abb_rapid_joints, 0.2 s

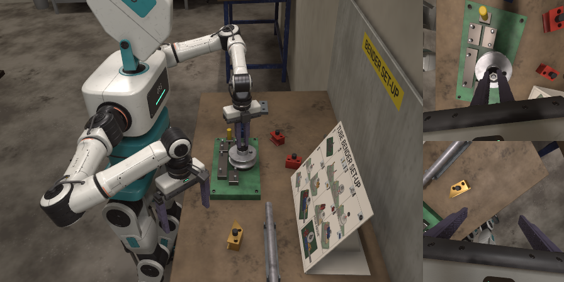R joints 104 86 -84 122 -78 106 -103, 330 -388 209, 0 0 -100, -63 -78 0, 128. L joints 102 23 -101 102 -80 82 16, 423 62 131, 0 0 -100, 87 49 0, 18. Torso joints 404. Base. Camera 601 -1100 1038, -20 77 -60, 98 21 -6
T_ROB_R: MoveAbsJ [103.9,85.9,-84.4,121.7,-78.5,105.9,-103.4], vmax, fine, tool0;
T_ROB_R: g_MoveTo 128.0;
T_ROB_L: MoveAbsJ [102.4,23.3,-100.9,101.9,-80.0,82.3,16.4], vmax, fine, tool0;
T_ROB_L: g_MoveTo 18.1;
Set_torso [404.2];
Set_base [0.0,0.0,0.0];

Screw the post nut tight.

T_ROB_R: MoveAbsJ [103.8,85.9,-84.5,121.7,-78.6,105.7,-103.5], vmax, fine, tool0;
T_ROB_L: MoveAbsJ [101.4,23.0,-99.9,101.1,-80.4,82.7,-10.4], vmax, fine, tool0;
T_ROB_L: g_MoveTo 0.1;
Set_torso [405.1];
Set_base [0.0,-0.1,0.0];
